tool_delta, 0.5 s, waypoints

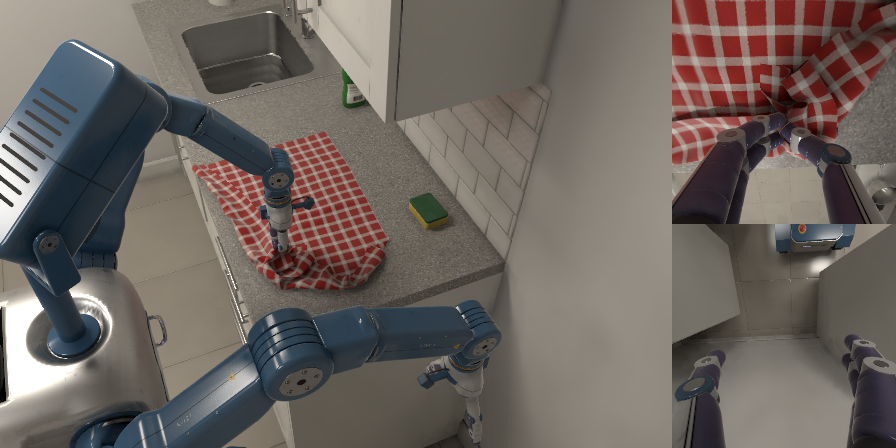R 202 1080 580, 0 100 0, -38 0 93, 126, tips 0 -75 146, 12 74 147, -12 74 147. L -149 1123 1015, -3 100 -1, 28 -1 -96, 0, tips 0 6 147, 12 -6 148, -12 -6 148. Camera 2095, -1 72 69, 100 2 0

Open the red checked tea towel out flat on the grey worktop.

R500501500500500500500 L470510476499492498501t500479489i500515493m500516492
